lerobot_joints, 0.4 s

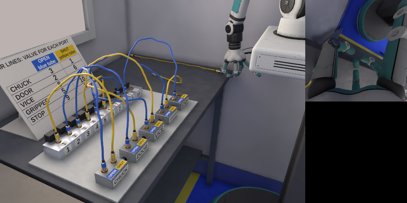R joints 50 50 116 -12 24 -108, 298 -320 877, -16 6 -98, 35 94 0, 21, tips 0 -19 132, 112 -37 129, 11 15 132, -11 15 133, -113 -37 129. Torso joints 840. Base. Camera 51 1040 1442, 42 -77 -47, -88 -47 -1
{"j1.pos": 50.3, "j2.pos": 49.6, "j3.pos": 115.6, "j4.pos": -12.4, "j5.pos": 24.0, "j6.pos": -108.3, "grip.pos": 13, "thumb_x.pos": 0.0, "thumb_y.pos": -18.5, "thumb_z.pos": 132.4, "index_x.pos": 112.4, "index_y.pos": -37.1, "index_z.pos": 129.5, "middle_x.pos": 10.6, "middle_y.pos": 15.0, "middle_z.pos": 132.4, "ring_x.pos": -11.1, "ring_y.pos": 14.6, "ring_z.pos": 132.8, "little_x.pos": -112.8, "little_y.pos": -36.7, "little_z.pos": 129.2, "t1.pos": 840.3, "forward.pos": 0.0, "left.pos": 0.0, "turn_left.pos": 0.0}

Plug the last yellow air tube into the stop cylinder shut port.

{"j1.pos": 48.0, "j2.pos": 45.5, "j3.pos": 116.1, "j4.pos": -9.4, "j5.pos": 25.4, "j6.pos": -112.0, "grip.pos": 13, "thumb_x.pos": 0.0, "thumb_y.pos": -18.5, "thumb_z.pos": 132.4, "index_x.pos": 112.3, "index_y.pos": -37.1, "index_z.pos": 129.5, "middle_x.pos": 11.0, "middle_y.pos": 14.7, "middle_z.pos": 132.5, "ring_x.pos": -10.9, "ring_y.pos": 15.3, "ring_z.pos": 132.3, "little_x.pos": -112.9, "little_y.pos": -36.4, "little_z.pos": 129.6, "t1.pos": 840.3, "forward.pos": 0.0, "left.pos": 0.0, "turn_left.pos": 0.0}
